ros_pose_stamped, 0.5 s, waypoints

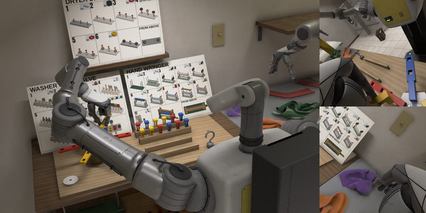R 460 -513 250, 0 0 -100, 100 0 0, 104, tips 9 -10 133, 25 112 135, 7 113 135, -11 113 131. L 654 250 164, 1 -6 -100, 56 82 -4, 1, tips 17 -38 133, 17 -61 135, 7 -48 68, -11 -46 60. Base. Camera -627 596 826, 82 -39 -42, -46 -89 -8
right_pose: {position: {x: 0.4602, y: -0.5132, z: 0.2500}, orientation: {x: -0.707, y: -0.707, z: 0.000, w: 0.001}}
right_gripper: {position: 0.1037}
right_thumb: {thumb_x: 0.0088, thumb_y: -0.0099, thumb_z: 0.1331}
right_index: {index_x: 0.0249, index_y: 0.1123, index_z: 0.1349}
right_middle: {middle_x: 0.0065, middle_y: 0.1127, middle_z: 0.1353}
right_ring: {ring_x: -0.0114, ring_y: 0.1131, ring_z: 0.1313}
left_pose: {position: {x: 0.6541, y: 0.2496, z: 0.1638}, orientation: {x: 0.295, y: 0.955, z: -0.026, w: 0.012}}
left_gripper: {position: 0.0007}
left_thumb: {thumb_x: 0.0165, thumb_y: -0.0379, thumb_z: 0.1334}
left_index: {index_x: 0.0172, index_y: -0.0614, index_z: 0.1352}
left_middle: {middle_x: 0.0071, middle_y: -0.0483, middle_z: 0.0680}
left_ring: {ring_x: -0.0107, ring_y: -0.0461, ring_z: 0.0604}
base: {forward: 0.0000, left: 0.0000, turn_left: 0.000}

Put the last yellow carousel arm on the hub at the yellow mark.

right_pose: {position: {x: 0.4600, y: -0.5132, z: 0.2501}, orientation: {x: -0.707, y: -0.707, z: 0.001, w: 0.001}}
left_pose: {position: {x: 0.6714, y: 0.2685, z: 0.1420}, orientation: {x: 0.324, y: 0.946, z: -0.024, w: 0.010}}
left_gripper: {position: 0.0000}
left_thumb: {thumb_x: 0.0206, thumb_y: -0.0671, thumb_z: 0.1215}
left_index: {index_x: 0.0233, index_y: -0.0327, index_z: 0.1205}
left_middle: {middle_x: 0.0070, middle_y: -0.0475, middle_z: 0.0685}
left_ring: {ring_x: -0.0106, ring_y: -0.0453, ring_z: 0.0610}
base: {forward: 0.0002, left: -0.0001, turn_left: 0.000}
